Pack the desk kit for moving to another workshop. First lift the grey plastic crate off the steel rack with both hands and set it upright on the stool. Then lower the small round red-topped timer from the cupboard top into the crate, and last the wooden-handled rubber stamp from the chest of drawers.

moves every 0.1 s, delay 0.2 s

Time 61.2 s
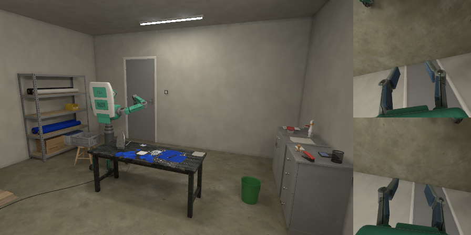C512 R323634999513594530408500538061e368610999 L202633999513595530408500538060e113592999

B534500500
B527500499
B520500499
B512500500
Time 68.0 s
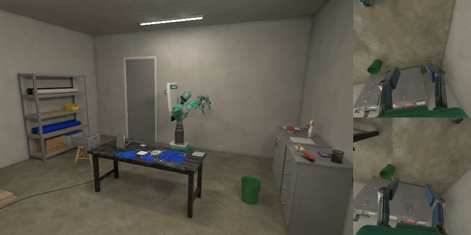C512 R605634970531594488536500593061e529610923 L653633999530595488537500593060e617592999

B528498494
B521499496
B515500497
hold
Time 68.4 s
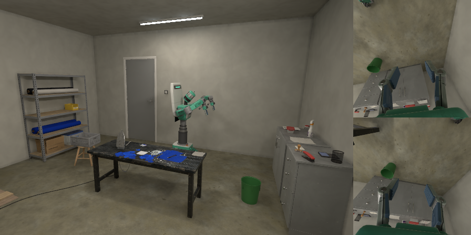C512 R617634962530594487538500592061e540610917 L668633999530595487538500592060e633592999

B503500499
B505500499
B511500499
B516500499
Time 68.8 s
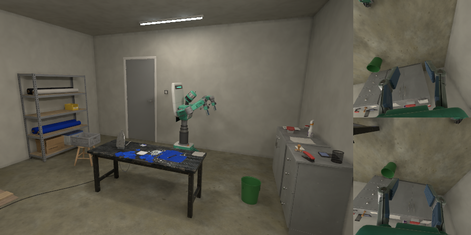C512 R620634960531594487539500592061e543610915 L671633999530595487539500592060e638592999

B521500499
B526500498
B531500498
B536500497
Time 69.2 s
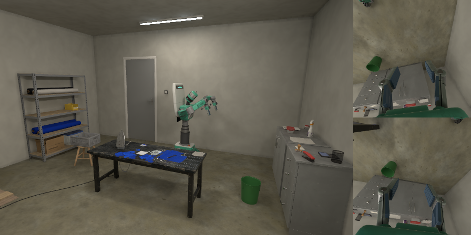C512 R625634957531594487539500592061e548611913 L677633999530595487539500592059e644592999

B541500497
B546500496
B550500496
B553500496
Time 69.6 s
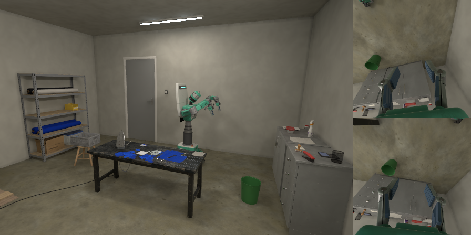C512 R638634951531594487540500592061e561611907 L691633999530595487540500592060e658592999

B557500496
B560500495
B563500495
B567500495
